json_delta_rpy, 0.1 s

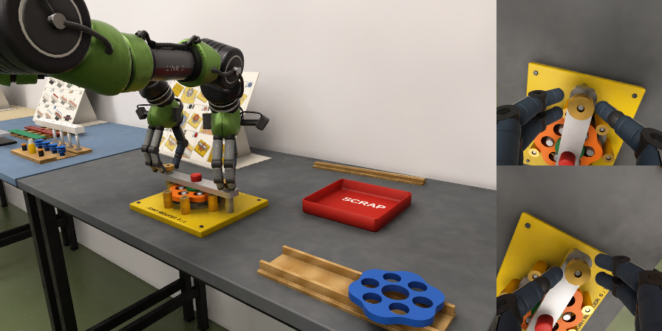R 576 -106 938, -8 -5 -100, -82 -56 9, 36, tips 0 -27 145, 12 26 147, -12 25 147. L 575 92 936, -9 0 -100, 99 12 -9, 35, tips 0 27 145, 12 -25 146, -12 -26 147. Base. Camera 16 -674 1202, 71 65 -29, 67 -75 -4

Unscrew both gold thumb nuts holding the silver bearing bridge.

{"right": {"position": {"x": 0.0, "y": 0.2, "z": 0.5}, "rotation": {"roll": -0.1, "pitch": 0.1, "yaw": -0.2}, "grip": 0.29}}
